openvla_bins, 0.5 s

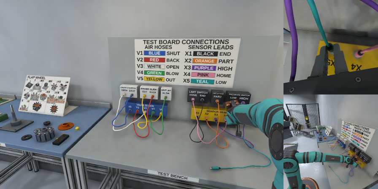R 565 167 1011, 42 32 85, -90 26 35, 12. Base. Camera 563, -1 -95 -33

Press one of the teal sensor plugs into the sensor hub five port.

129 128 130 128 126 128 0 128 128 128
